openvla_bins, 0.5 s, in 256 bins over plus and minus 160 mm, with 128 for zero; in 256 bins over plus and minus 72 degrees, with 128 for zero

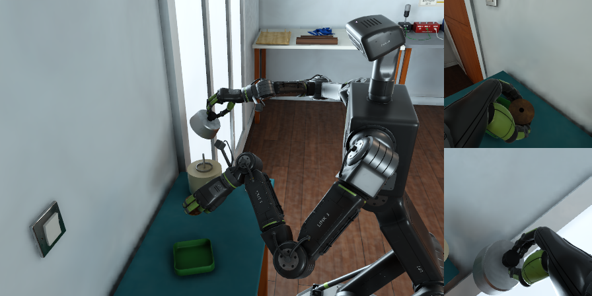R -33 -139 1517, -58 60 55, -81 -42 -40, 24, tips 15 26 124, 24 68 126, 6 62 123, -10 43 56, -22 42 51. L -87 171 1198, -46 47 76, 65 -41 65, 48, tips 15 -14 124, 24 -76 125, 6 -76 125, -10 -43 56, -22 -42 51. Base. Camera 886, -5 -87 -49

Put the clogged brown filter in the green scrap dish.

128 128 127 128 128 128 24 128 128 128 128 128 128 128 128 128 128 128 128 128 128 128 125 194 89 128 117 122 87 128 128 128 128 128 128 128 128 128 128 128 128 128 128 128 128 128 128
